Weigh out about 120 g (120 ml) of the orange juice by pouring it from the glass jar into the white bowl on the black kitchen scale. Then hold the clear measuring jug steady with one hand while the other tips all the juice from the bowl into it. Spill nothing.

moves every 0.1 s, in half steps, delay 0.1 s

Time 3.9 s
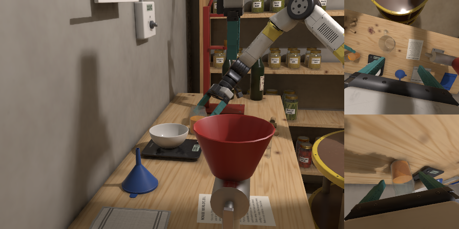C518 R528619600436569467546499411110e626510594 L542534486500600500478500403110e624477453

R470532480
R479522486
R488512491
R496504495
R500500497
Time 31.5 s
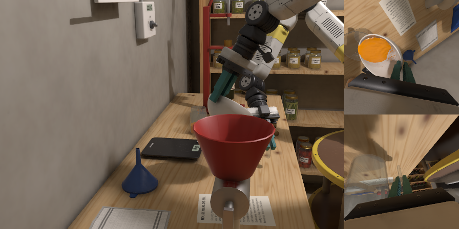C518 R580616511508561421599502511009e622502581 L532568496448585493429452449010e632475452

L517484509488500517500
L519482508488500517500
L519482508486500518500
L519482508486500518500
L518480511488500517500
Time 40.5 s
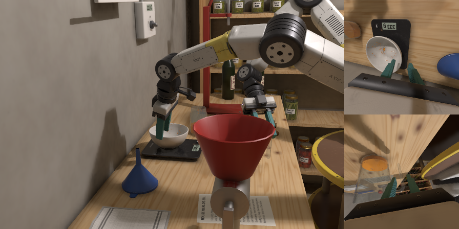C518 R580605523508561421599500511034e631495580 L490604532486594532460525412042e572519464

R532412536 L515422463
R540408522500498500539 L514432469500500500535
R541412514 L510454477
R536424511499498498510 L505472484
R524446509 L504486492
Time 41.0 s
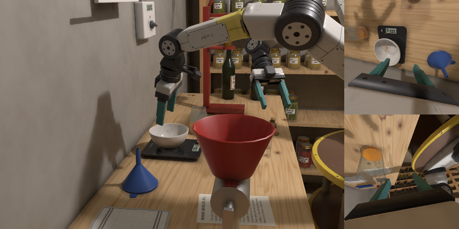C518 R590582530509562422599501511077e650482569 L493589525485593532460524412077e578510458

R515466506
R508484501
hold
hold
hold
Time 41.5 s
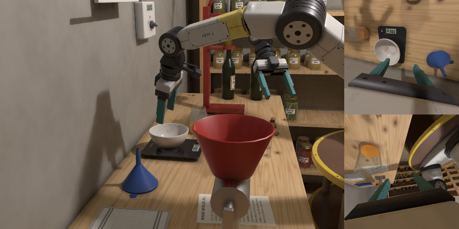C518 R591577531509561422599500512077e653481567 L493589525486593532460524412077e578510458

hold
hold
hold
hold
hold
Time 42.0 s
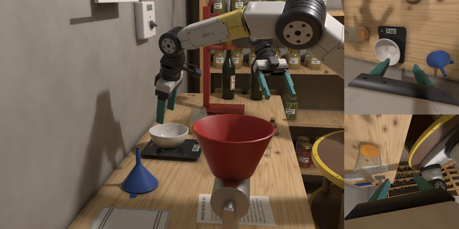C518 R591577531509561422599500512077e653481567 L493589525486593532460524412077e578510458

hold
hold
hold
hold
hold
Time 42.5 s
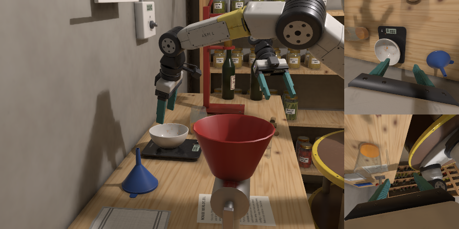C518 R591577531509561422599500512077e653481567 L493589525486593532460524412077e578510458

hold
hold
hold
hold
hold
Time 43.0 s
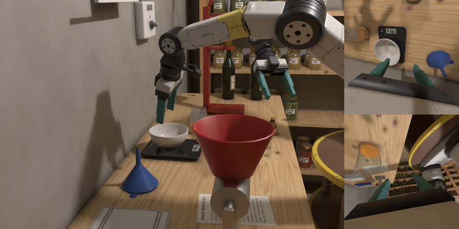C518 R591577531509561422599500512077e653481567 L493589525486593532460524412077e578510458

done
